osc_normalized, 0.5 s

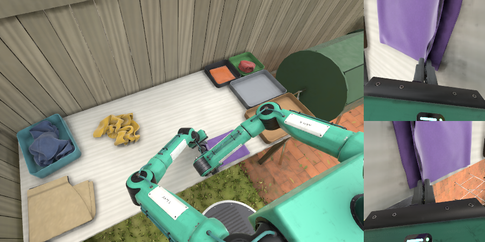R 413 0 33, 7 -58 -81, 0 -81 58, 3. L 564 -6 32, -7 -58 -81, -1 82 -58, 3. Base. Camera 181 355 1067, 47 -25 -85, -44 -90 2

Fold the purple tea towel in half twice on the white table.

[0.007, 0.018, -0.034, -0.010, 0.012, -0.005, 0.96, -0.001, 0.012, -0.032, -0.006, 0.003, -0.005, 0.96, 0.000, 0.000, 0.000]
